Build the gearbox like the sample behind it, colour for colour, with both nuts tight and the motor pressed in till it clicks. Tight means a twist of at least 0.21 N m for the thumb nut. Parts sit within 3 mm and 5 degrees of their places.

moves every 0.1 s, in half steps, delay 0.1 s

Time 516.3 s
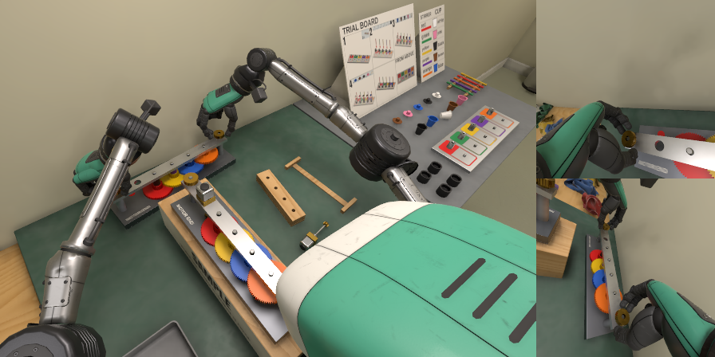C549 R478632403500600500401500485030t515525625i523570625m506569625r490540566l479539559e567605363 L426632351500600500599500484031t515476624i524430625m506431625r490460566l479461559e445606264

Rt500505500i500496500m500495500 Lt500497500i500504500m500505500
Rt500505500i500496500m500495500 Lt500497500i500504500m500505500
Rt500500499m500500499 Lt500497500i500505500m500501500
R501498498500508500500t500502499i500501500m500498499 L500500500500510500500t500499500i500501500m500501499
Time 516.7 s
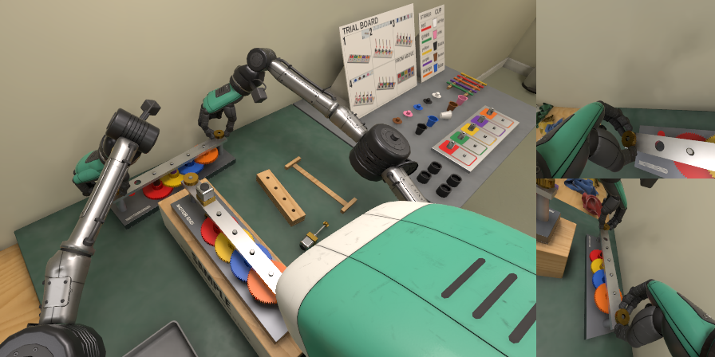C549 R478632403500600500401500485022t515528625i524566625m507565626r490540566l479539559e567605363 L426632351500600500599500484023t515473624i524435625m506436626r490460566l479461559e445606264

R501498498500524500500t501509497i500498499m500495498r500500499l500500499e529494509 L501498498500528500500t500494498i499502499m500504498r500500499l500500499
R501498498500544500500t501516496i499495499m499492498r500500497l501500497 L501498498500548500500t501487496i499505498m500507497r500500497l500500497
R501496498500560500500t502517496i499493499 L501498498500566500500t501489497m500506498l501500497
R500498497500570500500i499493498m499492497r500500497 L501500498500580500500t500489498m500506498r500500497e474514447
